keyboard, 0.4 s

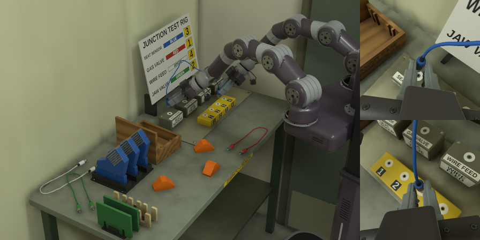R 190 1274 2350, -68 70 -20, -29 -1 96, 15. L -37 1254 2216, -78 62 3, 4 1 100, 14. Base. Camera 1381, 0 52 85, 100 0 0

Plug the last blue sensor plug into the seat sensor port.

R> f7 s1 x15 L> d1 f6 w2 x14
